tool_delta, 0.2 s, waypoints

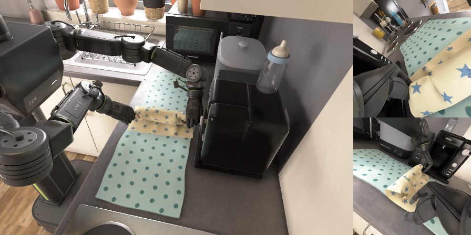R -175 580 601, 8 94 34, 99 -3 -13, 11, tips 13 22 105, 12 56 105, 5 37 62, -8 34 56, -18 33 50. L 68 594 578, 0 100 0, 8 0 100, 0, tips 12 -33 106, 14 -43 105, 5 -38 52, -9 -36 47, -18 -35 43. Camera 615, 2 69 72, 100 -3 0

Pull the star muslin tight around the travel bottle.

R504503478500500499501t500500500i500500500m500500499r500500500l500500499 L499499501500500500500t503477490i504518491m500500500r501501501l501501501
